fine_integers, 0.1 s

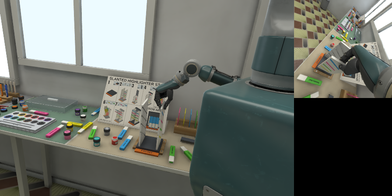R 504 -324 228, 5 -4 -100, 87 48 2, 1, tips 15 36 124, 24 52 126, 6 52 125, -11 43 56, -22 42 51. Base. Camera 0 347 542, 63 -70 -32, -72 -69 8
50432,-32392,22830,15636,26512,-177,115,1498,3572,12393,2369,5161,12573,613,5212,12462,-1056,4306,5594,-2206,4159,5077,0,0,0

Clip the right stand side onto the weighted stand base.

50738,-32901,21969,15747,26688,59,0,2284,8345,9236,1605,2459,10976,418,3117,11052,-1033,4295,5570,-2148,4120,5158,-3,-4,-4
